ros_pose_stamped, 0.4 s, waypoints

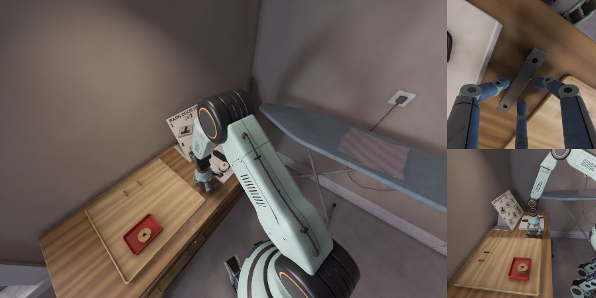R 453 100 33, 0 0 -100, -41 91 0, 48, tips 0 -32 146, 27 16 147, -27 16 147. Base. Camera 43 177 790, 60 -27 -75, -42 -91 0
pose: {position: {x: 0.4529, y: 0.1000, z: 0.0330}, orientation: {x: 0.208, y: -0.978, z: 0.000, w: 0.000}}
gripper: {position: 0.0475}
thumb: {thumb_x: 0.0000, thumb_y: -0.0321, thumb_z: 0.1464}
index: {index_x: 0.0273, index_y: 0.0157, index_z: 0.1468}
middle: {middle_x: -0.0274, middle_y: 0.0158, middle_z: 0.1467}
base: {forward: 0.0000, left: 0.0000, turn_left: 0.000}

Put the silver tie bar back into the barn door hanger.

pose: {position: {x: 0.4533, y: 0.1003, z: 0.0202}, orientation: {x: 0.209, y: -0.978, z: 0.000, w: 0.000}}
gripper: {position: 0.0477}
thumb: {thumb_x: 0.0000, thumb_y: -0.0318, thumb_z: 0.1468}
index: {index_x: 0.0276, index_y: 0.0158, index_z: 0.1469}
middle: {middle_x: -0.0277, middle_y: 0.0156, middle_z: 0.1470}
base: {forward: -0.0001, left: 0.0000, turn_left: 0.000}
